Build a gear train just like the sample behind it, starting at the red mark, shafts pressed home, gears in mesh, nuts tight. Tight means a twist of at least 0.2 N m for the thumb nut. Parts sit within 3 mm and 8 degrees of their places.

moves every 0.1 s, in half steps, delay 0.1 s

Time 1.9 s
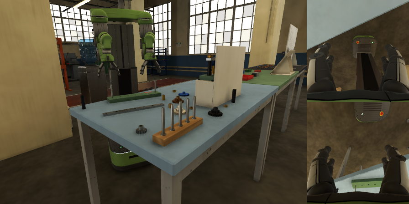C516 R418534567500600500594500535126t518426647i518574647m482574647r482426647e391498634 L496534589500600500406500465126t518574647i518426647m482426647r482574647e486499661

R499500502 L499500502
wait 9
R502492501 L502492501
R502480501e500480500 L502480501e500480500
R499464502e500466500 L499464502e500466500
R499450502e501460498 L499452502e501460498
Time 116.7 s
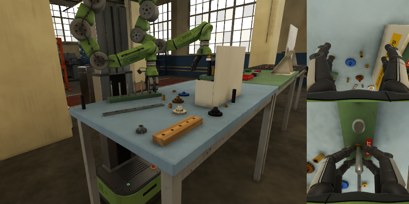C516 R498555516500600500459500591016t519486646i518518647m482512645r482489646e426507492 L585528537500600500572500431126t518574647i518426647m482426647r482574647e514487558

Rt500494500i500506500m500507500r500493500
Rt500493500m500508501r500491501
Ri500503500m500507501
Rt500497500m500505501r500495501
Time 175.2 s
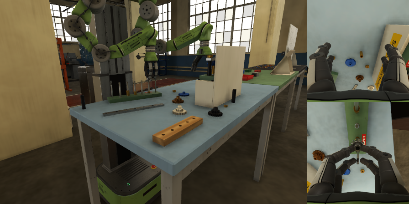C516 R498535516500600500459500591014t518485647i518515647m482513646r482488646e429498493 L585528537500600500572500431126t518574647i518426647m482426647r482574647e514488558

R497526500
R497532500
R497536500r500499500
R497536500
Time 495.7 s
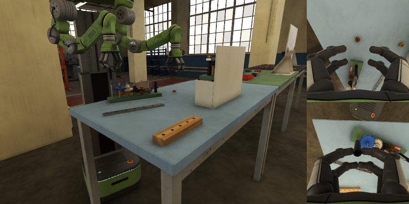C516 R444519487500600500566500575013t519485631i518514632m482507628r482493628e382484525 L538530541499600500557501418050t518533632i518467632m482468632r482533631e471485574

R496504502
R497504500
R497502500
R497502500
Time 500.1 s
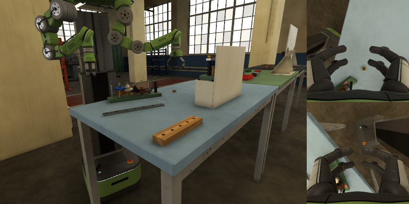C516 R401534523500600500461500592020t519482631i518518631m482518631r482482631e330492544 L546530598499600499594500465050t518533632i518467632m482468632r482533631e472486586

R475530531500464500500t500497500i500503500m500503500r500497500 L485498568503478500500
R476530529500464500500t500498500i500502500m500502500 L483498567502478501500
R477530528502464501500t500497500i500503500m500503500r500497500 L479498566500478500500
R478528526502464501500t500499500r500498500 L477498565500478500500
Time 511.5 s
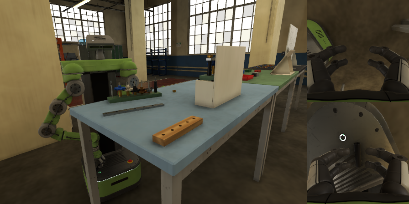C516 R384713539500600500401500510032t519476630i518524630m482524630r482476630e321616511 L524647645499600500598501521050t518533632i518467632m482468632r482533631e468603596

R500514500
R501514498
R500516500
R500516500
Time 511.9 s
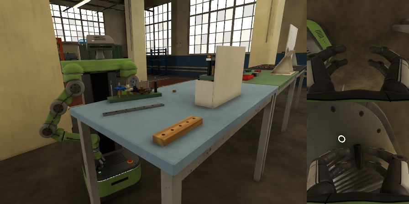C516 R384716539500600500401500510032t519476630i518524630m482524630r482476630e322617512 L524647645499600500598501521050t518533632i518467632m482468632r482533631e468603596

R500512500
R500506500
R500502500
hold
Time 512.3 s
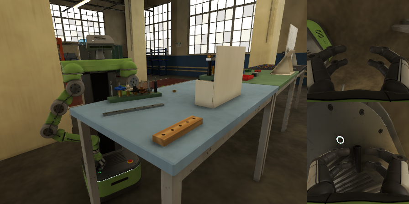C516 R384718539500600500401500510032t519476630i518524630m482524630r482476630e322618513 L524647645499600500598501521050t518533632i518467632m482468632r482533631e468603596

hold
Rt500506500i500495500m500495500r500505500
Rt500511500i500489500m500489500r500511500
Rt500511500i500488500m500488500r500511500
Rt500506500i500493500m500493500r500507500
Rt500497500i500499499m500499499r500501499
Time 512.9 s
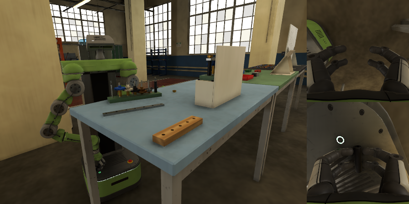C516 R384718539500600500401500510013t519485631i518515631m482515631r482485630e322618513 L524647645499600500598501521050t518533632i518467632m482468632r482533631e468603596

Rt500498498i500498497m500498497r500501498
hold
Rt500503499i500495498m500495498r500505498
hold
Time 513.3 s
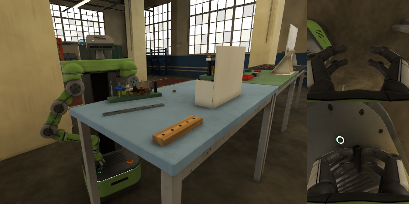C516 R384718539500600500401500510014t519484629i518514629m482514629r482485629e322618513 L524647645499600500598501521050t518533632i518467632m482468632r482533631e468603596

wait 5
Rt500501499i500498499m500498499r500502499
Rt500500499i500499500m500499500r500501500
Rt500499500i500501500m500501500r500499500
Rt500498500i500502500m500502500r500498500
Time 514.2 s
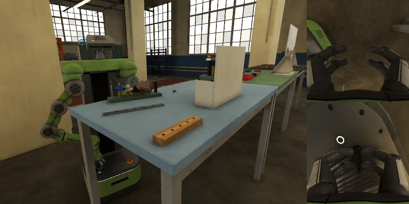C516 R384717539500600500401500510014t519484629i518514629m482515630r482485630e322618513 L524647645499600500598501521050t518533632i518467632m482468632r482533631e468603596

Ri500502500m500502500r500498500
Rt500498500
Rt500499500i500501500
hold
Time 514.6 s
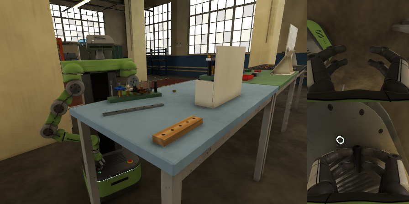C516 R384718539500600500401500510018t519482629i518516629m482516630r482483630e322618513 L524647645499600500598501521050t518533632i518467632m482468632r482533631e468603596

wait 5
R500502500
hold
hold
hold
Rt500505501i500496501m500496501r500504501
hold
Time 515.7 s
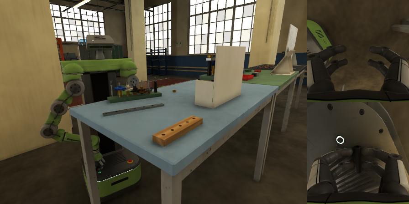C516 R384718539500600500401500510015t519484630i518515630m482515630r482484630e322618513 L524647645499600500598501521050t518533632i518467632m482468632r482533631e468603596

Rt500505501r500504501
Rt500500499i500499499m500499499r500501499
Rt500502498i500496497m500495497r500504497
Ri500495497r500505497
hold
Rr500504498
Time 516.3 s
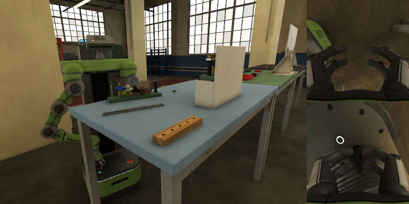C516 R384718539500600500401500510013t519485630i518514630m482515630r482486630e322618513 L524647645499600500598501521050t518533632i518467632m482468632r482533631e468603596

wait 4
Rt500504498i500493497m500492496r500507497
Rt500505497i500492496m500491495r500508496
R500498500
R500496500m500492496
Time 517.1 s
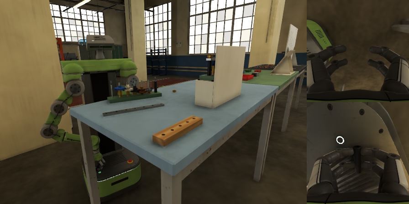C516 R384718539500600500401500510012t519485630i518513630m482514630r482486630e322618513 L524647645499600500598501521050t518533632i518467632m482468632r482533631e468603596

R500494500
R500494500
R500494500
R500492500
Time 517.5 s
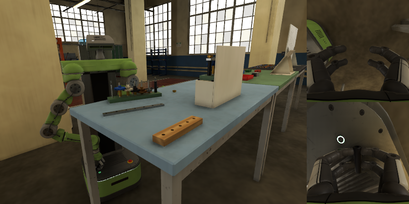C516 R384717539500600500401500510012t519485630i518513630m482514630r482486630e322617512 L524647645499600500598501521050t518533632i518467632m482468632r482533631e468603596

R500490500
R500490500
R500490500
R500490500
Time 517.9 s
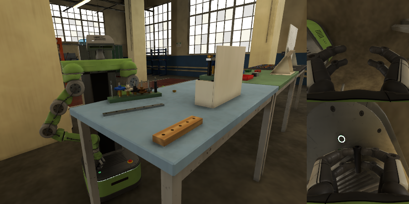C516 R384715539500600500401500510012t519485630i518513630m482514630r482486630e321617512 L524647645499600500598501521050t518533632i518467632m482468632r482533631e468603596

hold
hold
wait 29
Rm500493497r500509495
hold
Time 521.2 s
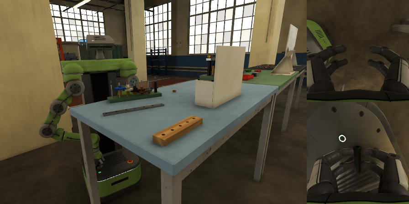C516 R384714539500600500401500510012t519485630i518513630m482514630r482486630e321617512 L524647645499600500598501521050t518533632i518467632m482468632r482533631e468603596

R500498500
R500492500 L500494500
R500486500e498490503 L500486500e498488499
R500480500e498480503 L498480499e498480499
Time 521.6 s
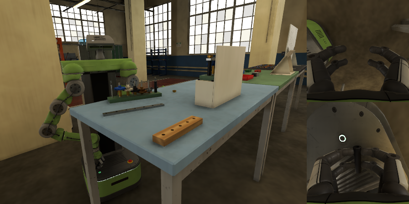C516 R384713539500600500401500510012t519485630i518513630m482514630r482486630e321616512 L524646645499600500598501521050t518533632i518467632m482468632r482533631e468602596

R500474500e500472503 L500472500e498472499
R500468500e500468500 L500468500e500468500
R502462501e499464502 L500462500e500464500
R500456500e497460500 L500456500e500460500
